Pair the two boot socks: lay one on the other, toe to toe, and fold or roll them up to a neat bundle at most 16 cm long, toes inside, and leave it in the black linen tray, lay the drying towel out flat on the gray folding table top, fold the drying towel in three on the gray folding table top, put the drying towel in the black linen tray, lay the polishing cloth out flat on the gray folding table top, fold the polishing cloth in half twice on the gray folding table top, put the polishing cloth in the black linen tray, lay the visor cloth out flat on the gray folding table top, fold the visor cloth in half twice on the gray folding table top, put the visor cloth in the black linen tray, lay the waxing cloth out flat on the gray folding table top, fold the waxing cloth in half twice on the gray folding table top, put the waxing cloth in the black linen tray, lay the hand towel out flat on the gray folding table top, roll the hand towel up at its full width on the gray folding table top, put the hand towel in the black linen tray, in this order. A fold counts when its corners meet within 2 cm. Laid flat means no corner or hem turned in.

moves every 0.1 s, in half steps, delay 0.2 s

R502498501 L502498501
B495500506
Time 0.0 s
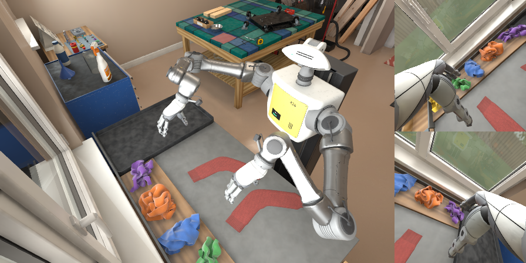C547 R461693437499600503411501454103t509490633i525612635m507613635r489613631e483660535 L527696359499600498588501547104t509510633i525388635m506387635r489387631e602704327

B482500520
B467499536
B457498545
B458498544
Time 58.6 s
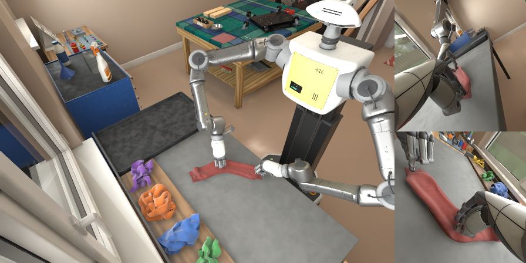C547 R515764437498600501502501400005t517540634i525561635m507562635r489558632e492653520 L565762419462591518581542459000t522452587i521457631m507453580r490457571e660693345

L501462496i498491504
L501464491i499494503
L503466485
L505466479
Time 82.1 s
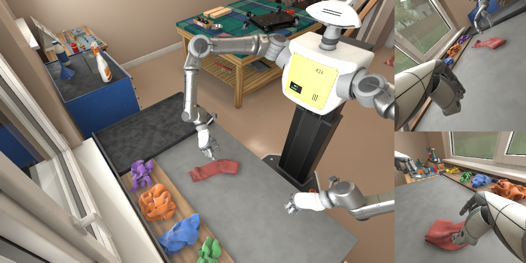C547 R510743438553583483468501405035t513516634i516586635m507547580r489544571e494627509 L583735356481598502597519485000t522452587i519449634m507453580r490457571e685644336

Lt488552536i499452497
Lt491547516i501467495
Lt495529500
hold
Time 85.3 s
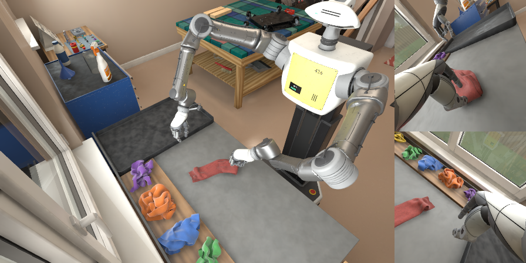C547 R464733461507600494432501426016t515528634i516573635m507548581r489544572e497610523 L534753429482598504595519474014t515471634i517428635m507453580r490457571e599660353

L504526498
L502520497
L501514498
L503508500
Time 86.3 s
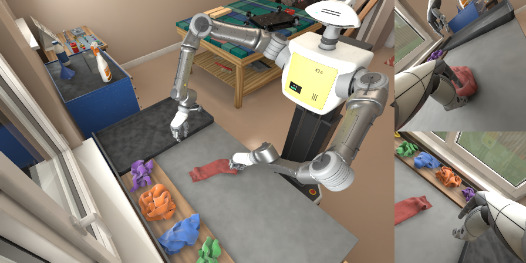C547 R464733461506600496431501428016t515528634i516573635m507548581r489544572e497610524 L534760429482598505595519474014t515471634i517428635m507453580r490457572e599667355

L501498498
hold
Li500499500
L503498500
hold
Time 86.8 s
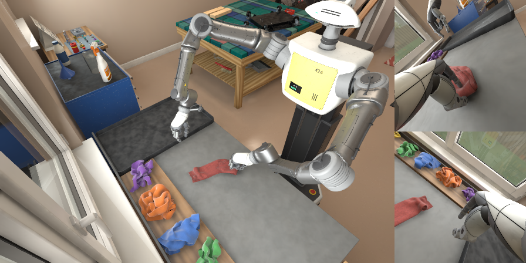C547 R464733461506600496431501428016t515528634i516573635m507548581r489544572e497610524 L534760429482598505595519474015t515471634i516427636m507453580r490457572e599667355

R503498500
L502500501498500496500
L502504501496500488500
L502504501496500488500i500500499
hold
L503500500
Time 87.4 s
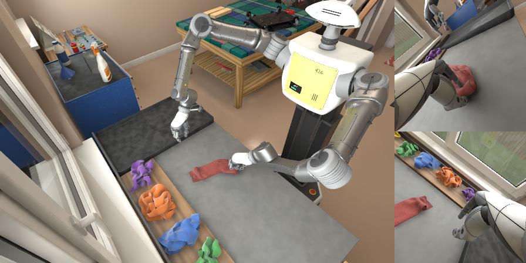C547 R464733460506600496431501428016t515528634i516573635m507548581r489544572e497610524 L534761429487599503595513474015t515471634i516427636m507453580r490457572e597665356

Li500501500
hold
hold
L503502500
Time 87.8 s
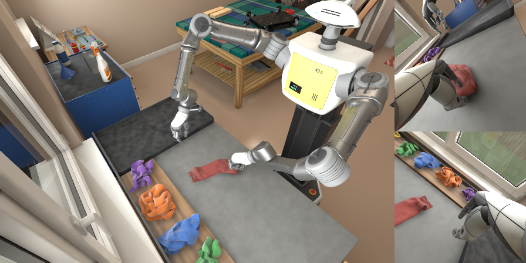C547 R464733460506600496431501428016t515528634i516573635m507548581r489544572e497610524 L534761429488599503596512474015t515471634i516427635m507453580r490457572e595663357

hold
Li500501501
hold
hold
L503504500i500501500
hold
L503502500
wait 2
Li500504499
Lt500496501i500506500
hold
Lt501496500i501506500
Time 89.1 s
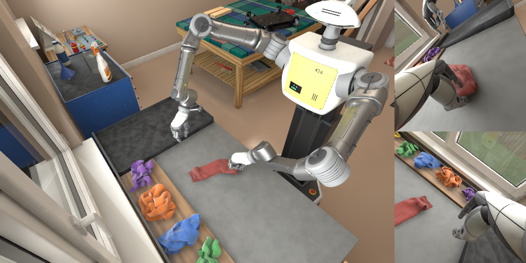C547 R464733460506600496431501428016t515528634i516573635m507548581r489544572e497610524 L534761429488599503596512473014t515471634i516428636m507453580r490457572e595663357

Lt501494499i501508499
L506504499t501494499i501504499
hold
hold
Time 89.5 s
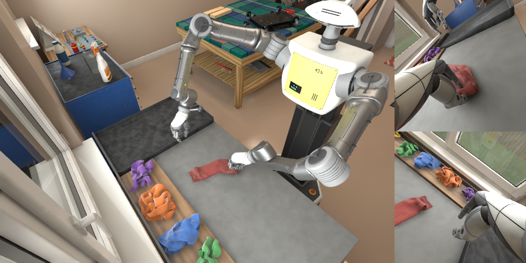C547 R464733461506600496431501428016t515528634i516573635m507548581r489544572e497610524 L533761429488599503596512473008t516466634i516431636m507453580r490457572e595663357

L506502499t500497500
hold
Lt501497500
L503504500t501497500
Lt501497500
Lt501496500
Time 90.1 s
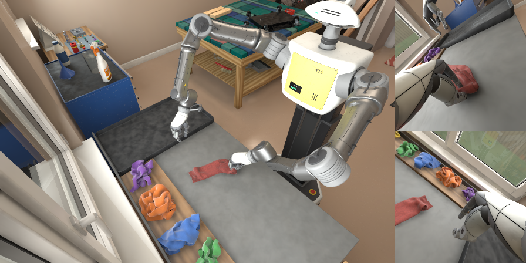C547 R464733460506600496431501428016t515528634i516573635m507548581r489544572e497610524 L534761429488599503596512473002t517461634i517432636m507453580r490457572e595663357

hold
Lt501496500
Lt501496500
Lt501496500
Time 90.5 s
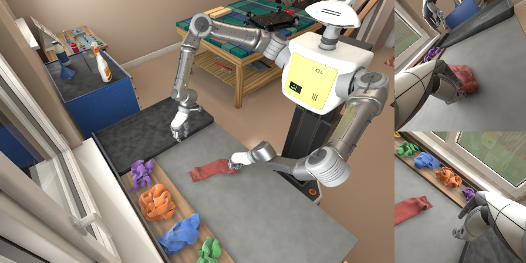C547 R464733460506600496431501428016t515528634i516573635m507548581r489544572e497610524 L534761429488599503596512473000t517457634i517432636m507453580r490457572e595663357

Lt501495500i500502500
L504502501t501495500
Lt501488495i502514496m500500499r500500499
L503502500t503474488i505528489m500500496r500500497
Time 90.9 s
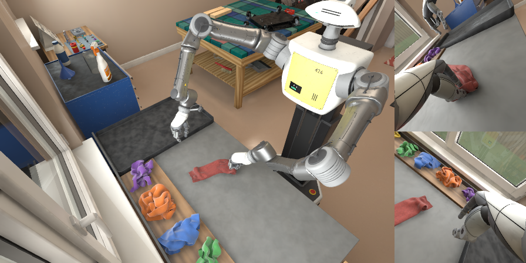C547 R464733460506600496431501428016t515528634i516573635m507548581r489544572e497610524 L534761429488599503596512473000t518455635i517431636m507453580r490457572e595663357

Lt505463479i508540480
L504500498t505464480m500500496r500500497
Lt504465480i502538480m500500497r500500497
Lt504465480m500500497r500500497
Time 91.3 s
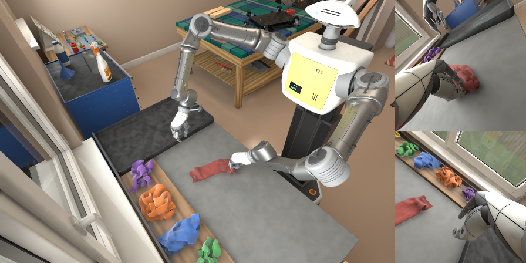C547 R464733460506600496431501428016t515528634i516573635m507548581r489544572e497610524 L534760429488599503596512473000t518451634i520434636m507453577r490457569e595663357

L503502500t504465481m500500497r500500497
Lt505465481m500500497r500500497
Lt505465481m500500497r500499497
Lt505465480m500500497r500499497
Lt505465480m500500497
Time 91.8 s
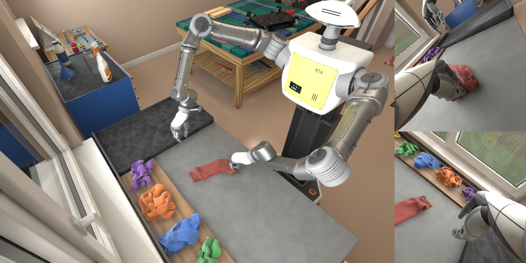C547 R464733460506600496431501428016t515528634i516573635m507548581r489544572e497610524 L534760429488599503596512473000t518451634i518434636m507453572r490456564e595663357

Lt505465480m500499497r499499498
Lt505465480
Lt505465480m500499499r500499499
Lt505465480r500498499
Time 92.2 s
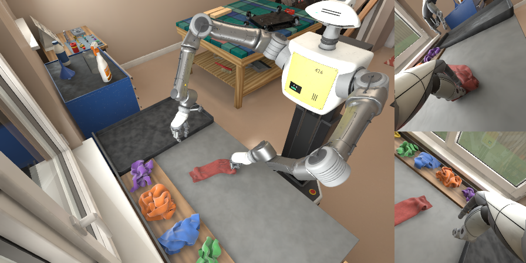C547 R464733460506600496431501428016t515528634i516573635m507548581r489544572e497610524 L534760429488599503596512473000t518451634i518434636m507452568r489455561e595663357

Lt505465480
Lt505465480
Lt505465480
Lt505465480
Lt505465480
Lt505465480
Lt505465480
Lt505465480
Lt505465480
Lt505465480
Lt505465480
Lt505465480
Lt505465480
Lt505465480
Lt505465480
Lt505465480
Lt505465480
Lt505465480
Lt505465480
Lt505465480
Lt505465480
Lt505465480
Lt505465480
Lt505465480
L500492500500496497500t505465480
L498482499497492493500t505465480
L493468500497488490500t505465480
L486458502496484485500t505465480
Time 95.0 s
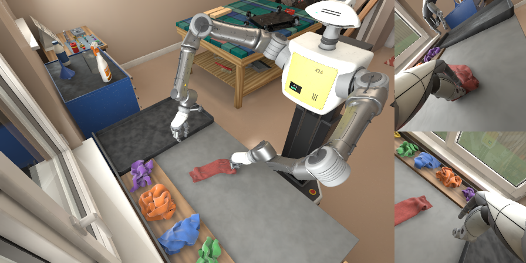C547 R464733460506600496431501428016t515528634i516573635m507548581r489544572e497610524 L534760429489599503596511474000t518451634i518434636m507452568r489453560e595662357

L479456502495482482500t505465480e451422539
L473458500495482482500t505465480
L464462499496484485500t505465480
L460466498496484485500t505465480e459434552
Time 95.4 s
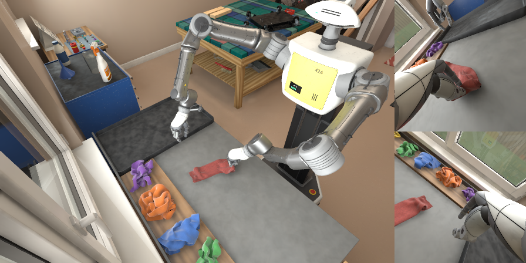C547 R464733460506600496431501428016t515528634i516573635m507548581r489544572e497610524 L531753429499600500599501484000t518451634i518434636m507452568r489453560e587650362

L455470498499484484500t505465480
L453476497499484484500t505465480
L449480496499482484500t505465480e461446570
L450488499499484484500t505465480
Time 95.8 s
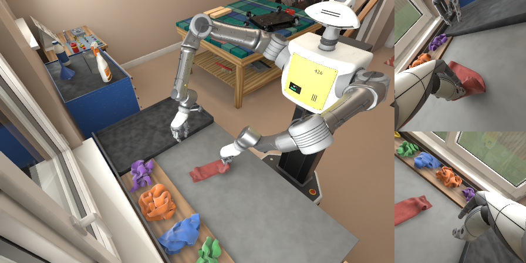C547 R464733461506600496431501428016t515528634i516573635m507548581r489544572e497610524 L522746429511599499599489496000t518451634i518434636m507452568r489453560e579636371

L448494498499484487500t505465480
L451500497499484487500t505465480e470498560
L458502497499484487500t505465480e478512546
L470504498500488490500t505465480
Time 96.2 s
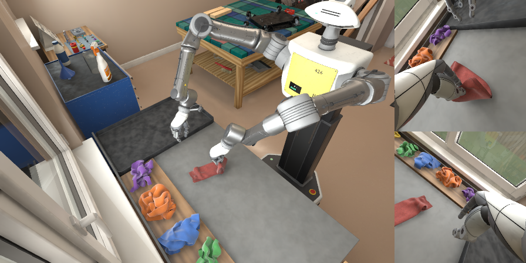C547 R464733461506600496431501428016t515528634i516573635m507548581r489544572e497610524 L511744428522597501597477508000t518451634i518434636m507452568r489453560e571627386

L484504499t505465480
L496498499500498500500t505465480
L503498500t505465480
Lt505465480
